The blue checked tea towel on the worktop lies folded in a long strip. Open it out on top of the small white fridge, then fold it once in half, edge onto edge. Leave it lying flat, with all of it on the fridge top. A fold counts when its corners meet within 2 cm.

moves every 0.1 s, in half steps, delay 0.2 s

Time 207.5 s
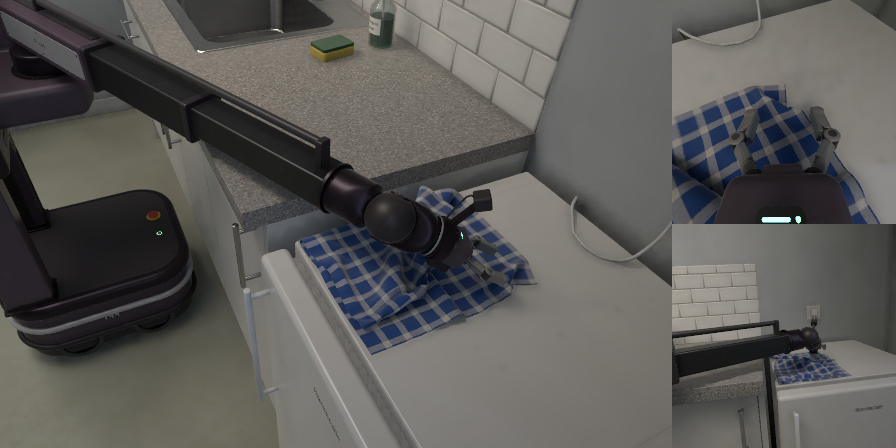C542 R566646391590544498500495400055e502624408

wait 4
R509504505503508503460
R520506509504516505460
R533510512507526505460
R542514510509534508463
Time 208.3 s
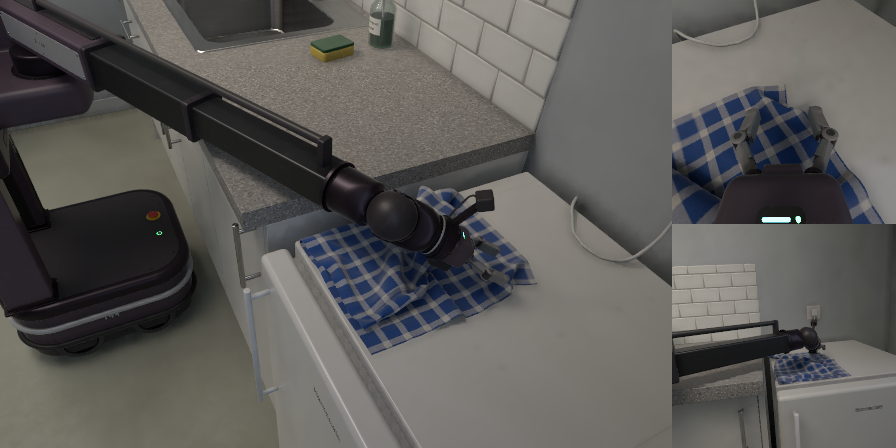C542 R567646392589546495496496400049e503624409

R545518510507536512500
R542520507506534513500
R532518504505528512500
R521514501502522509500
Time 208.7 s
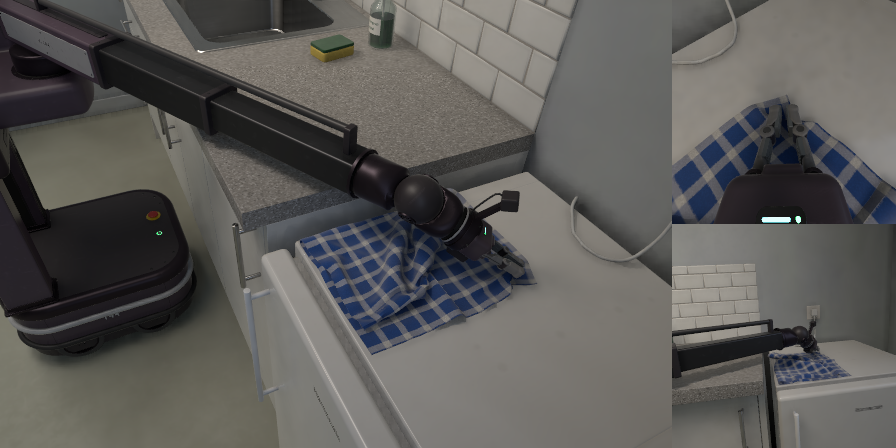C542 R576649394582552478474500404005e513624417

R511506501
R504502502500504503500
hold
hold
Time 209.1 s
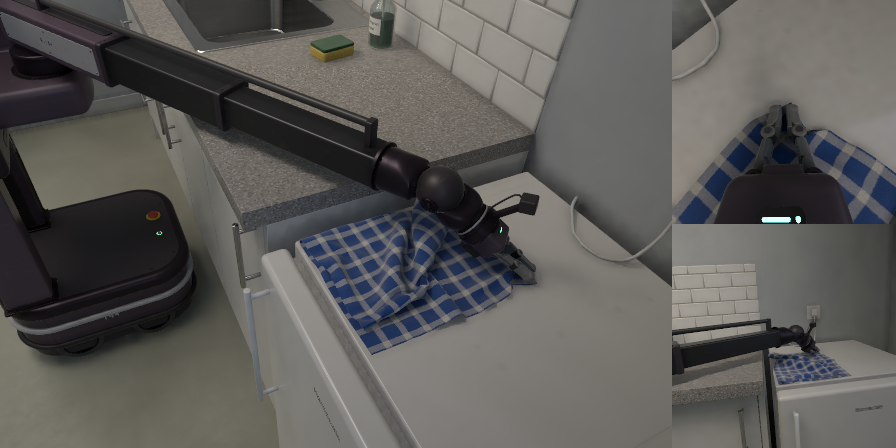C542 R580652394576557468462500408005e522624423

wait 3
R500504500
R500510500e499510498
R500510500e499512498
hold
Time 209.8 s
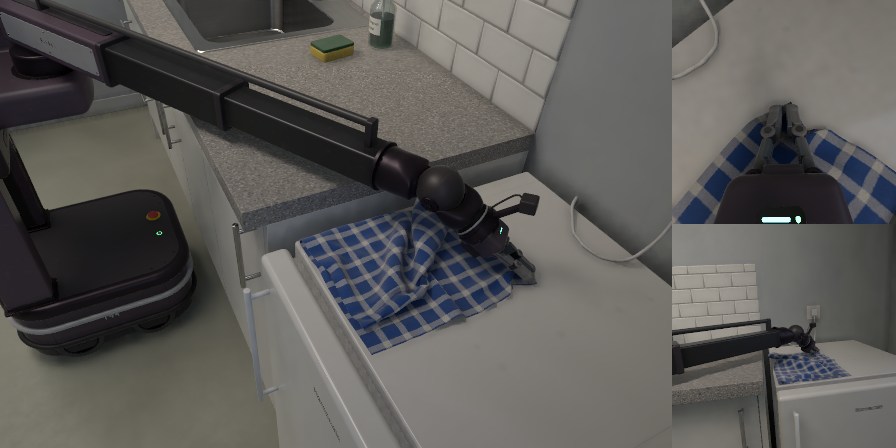C542 R580652394576557468461500408005e522624423

hold
hold
R504506499
R509508498
R516508497
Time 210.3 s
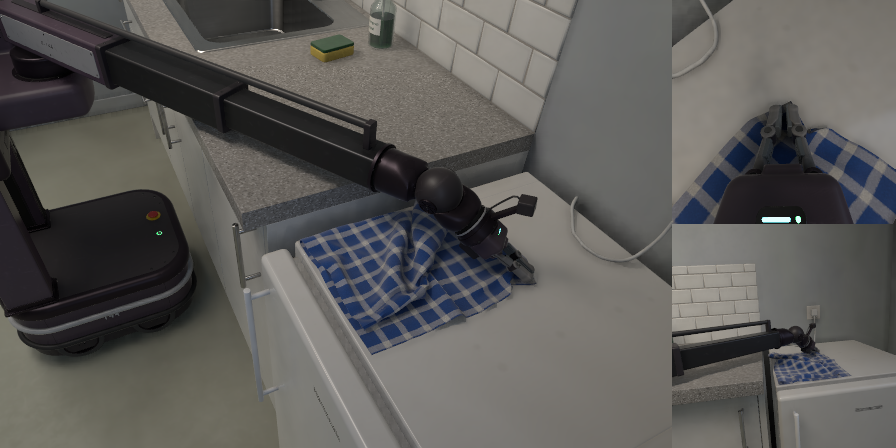C542 R580653395576556468461500408005e522625423

R522508498
R524508498501498502500
R524508498
R522508498
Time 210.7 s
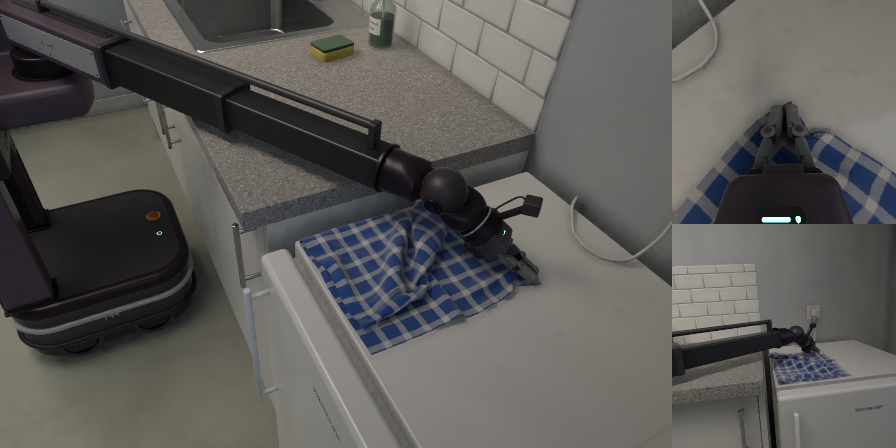C542 R582653394576557468461500408004e524625423

R517508499
hold
hold
hold
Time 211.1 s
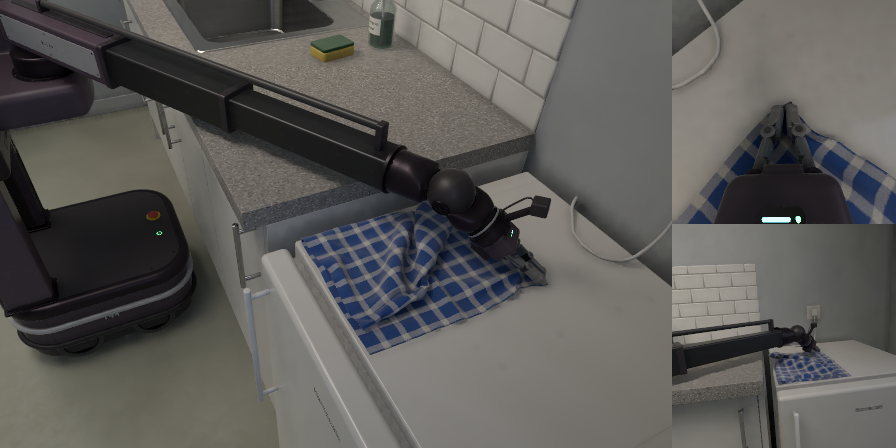C542 R584653394576557469462500408004e526625422

R510508502
R514508504
R516508507
R517508512500500503497
R517508512
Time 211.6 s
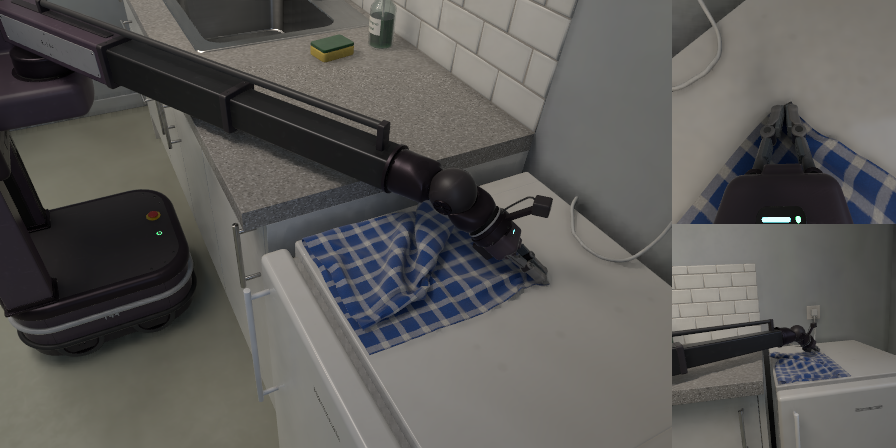C542 R585653395576557469462500408004e527625422

R513508510
R509508505501500502507
hold
hold
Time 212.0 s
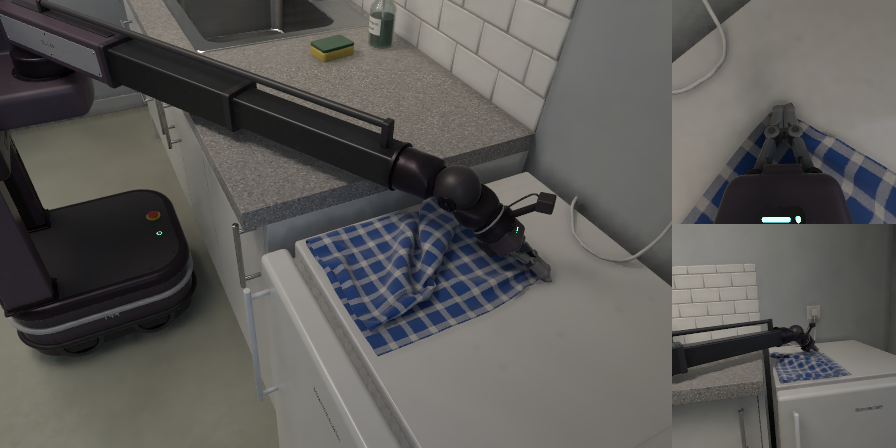C542 R587653396576557468461499408000e529625424

hold
hold
hold
R506502501
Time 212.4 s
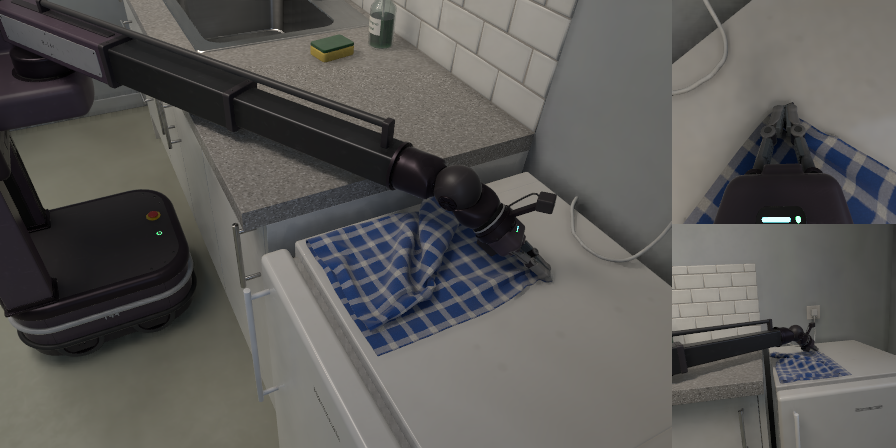C542 R587653396576557468461500408003e529625424

R506490501e504482499
R506474501e504468499
R503456500e502460499
R501446502e497454500
R501442502e496454501
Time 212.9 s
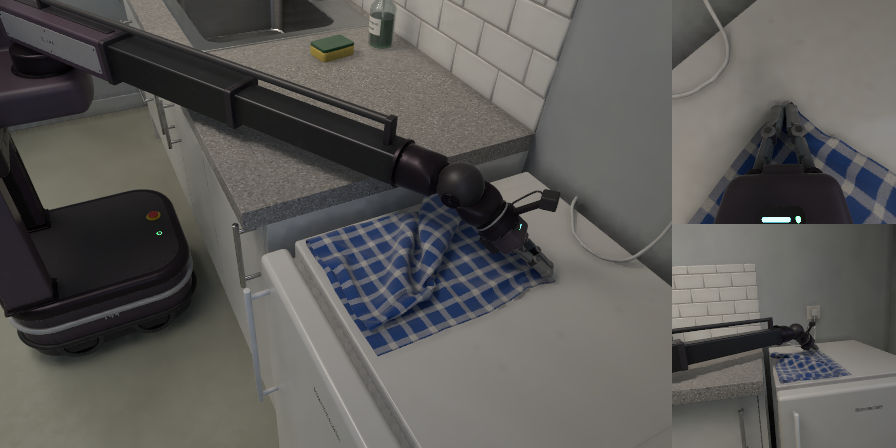C542 R588650396575557468461500408004e529622424

R500444500501500502500e496456501
R500448500e499456498
R500448500e499456498
R500448500e500456500
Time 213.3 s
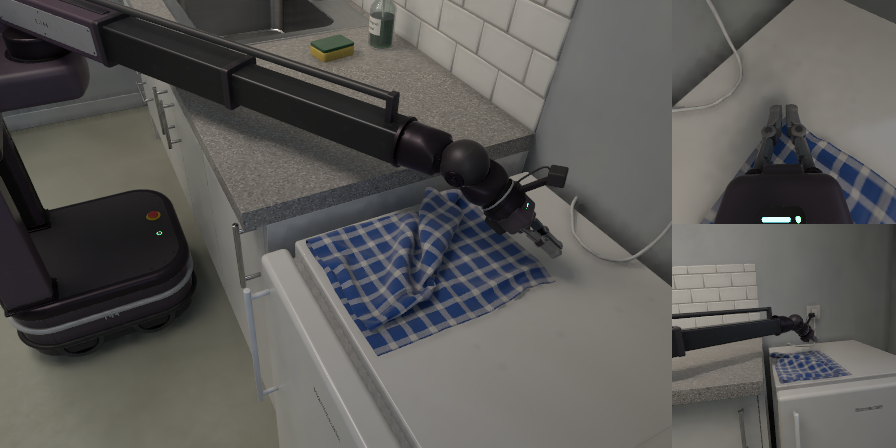C542 R588639396576556468461500408004e529612425

R498448501e498456501
R500448500e500456500
R500448500e500456500
R500450500e500456500
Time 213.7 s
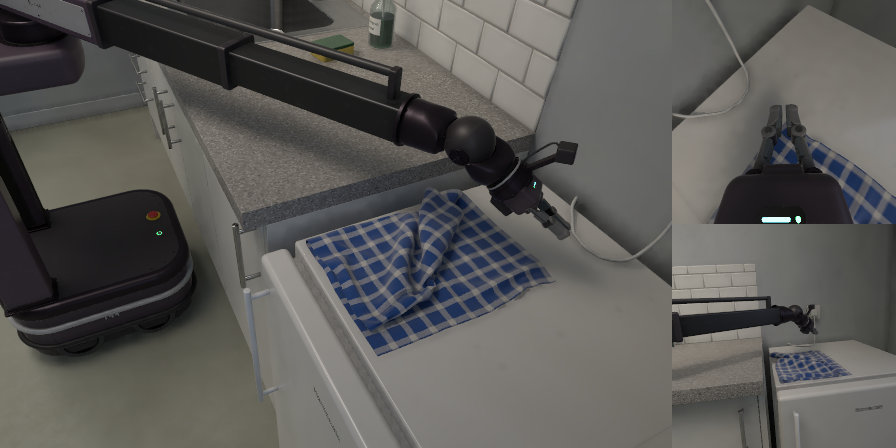C542 R588630396576556468461500408004e529602424

R500448500e500456500
R500450500e500456500
R500458500e503456497
R500472500e503468497
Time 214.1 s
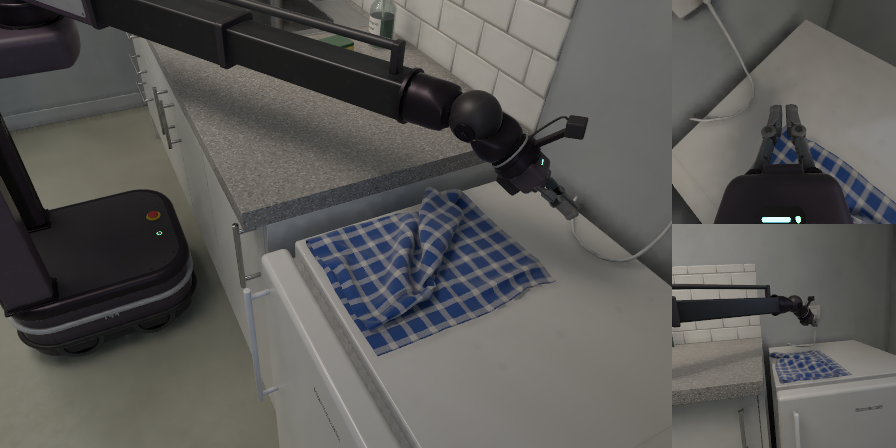C542 R588620396576556468461500408004e529592424

hold
hold
hold
hold
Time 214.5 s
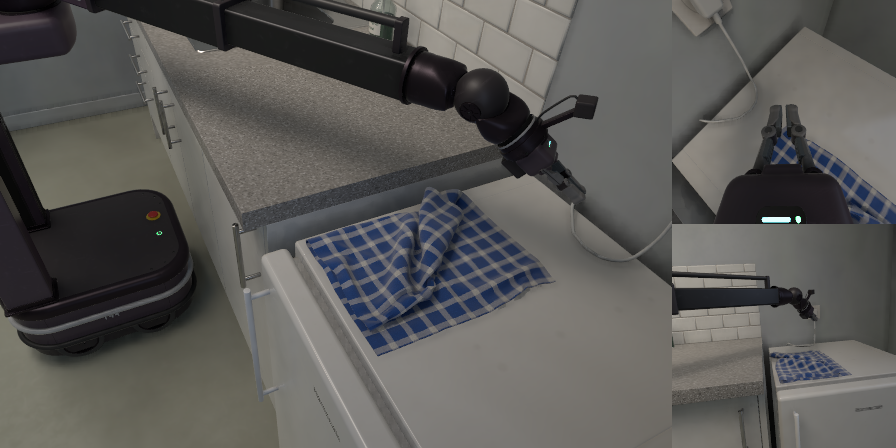C542 R588613396575558468461500408004e530585424

hold
R490510516492492512514
R478524536483482527500
R465538555476470543500
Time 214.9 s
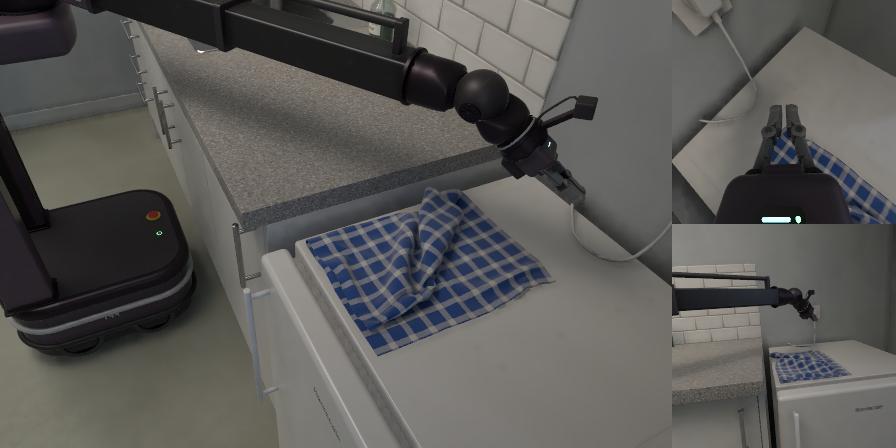C542 R588614397575558469462499407004e530586424

R456546566472460554500
R454548570473454559500
R455544571476450559500
R456540566483448558500
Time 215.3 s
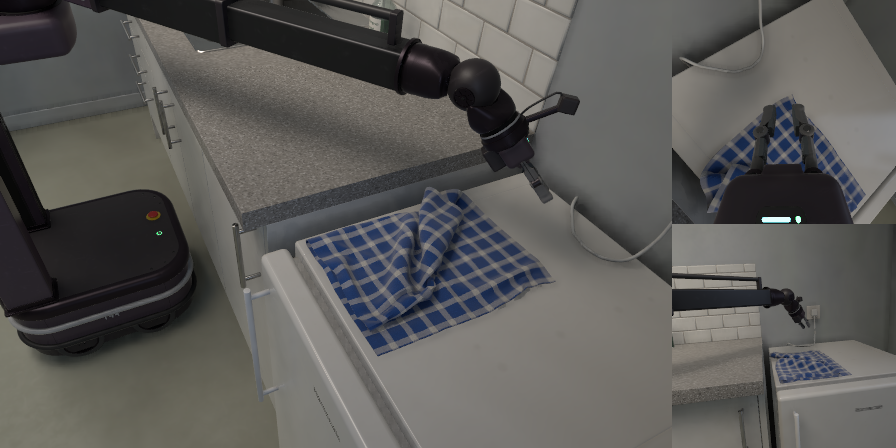C542 R580622409560575473490473404018e528586432

R457538561490446557500
R460532562496444555500
R462526558501446554500
R469516544505454543500
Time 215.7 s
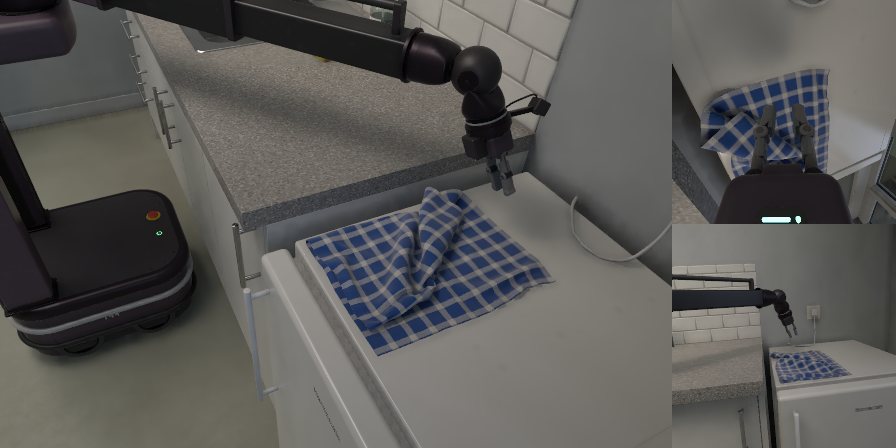C542 R570630423534592482540468414018e531585442

R480508529507466530500
R490504516506482516500
hold
hold
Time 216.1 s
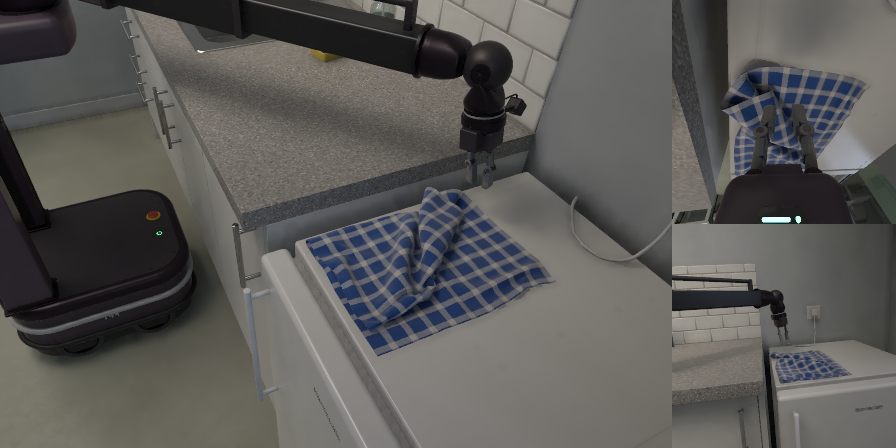C542 R564634431512599491570485430018e536585446

hold
R471504496507472515500
R447504492515448524500
R458502493513460518500
hold
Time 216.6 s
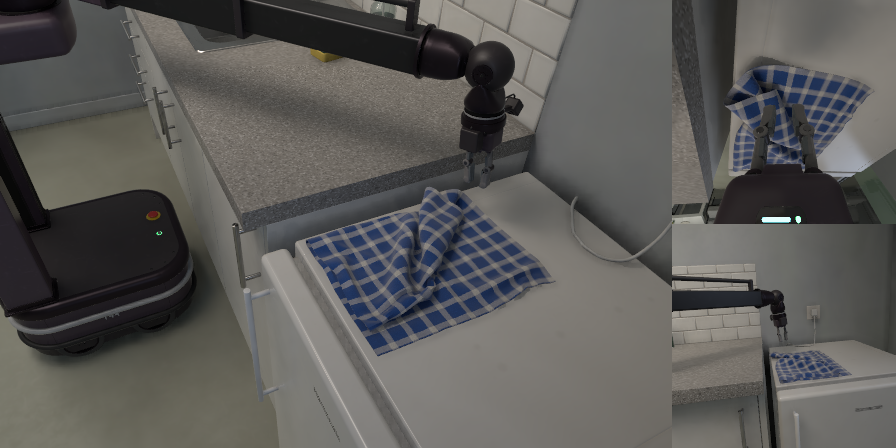C542 R562634431507600494577491436018e536585445

hold
hold
hold
hold
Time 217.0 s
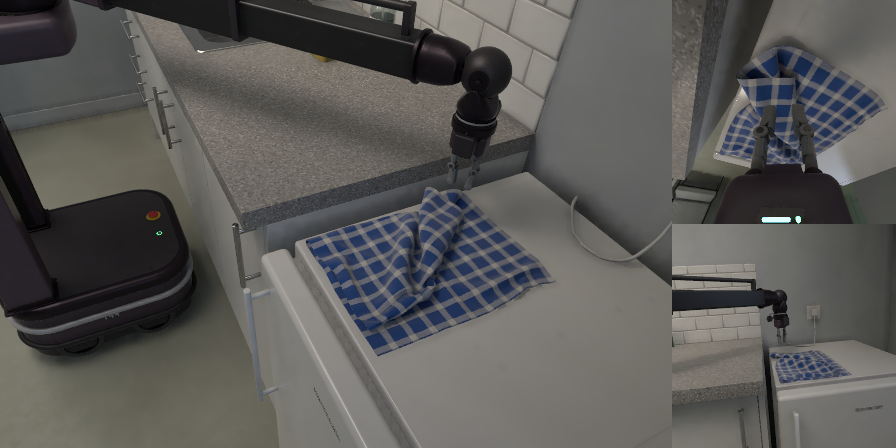C542 R557634431500600500587500451018e534586442

R500504500
R499518498e500518500
R500534500e500534500
R500546500e500542500
R500546500e500546500
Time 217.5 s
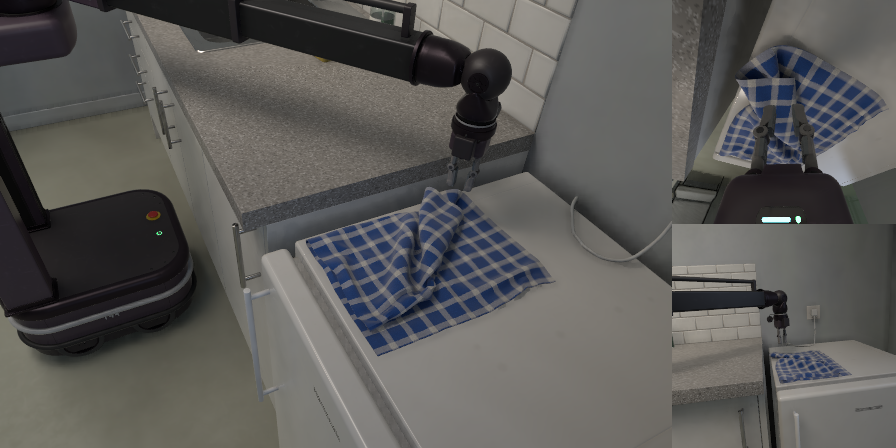C542 R557636430500600500587500450018e534587441

R500536500e500538500
R500518500e500520500
hold
hold
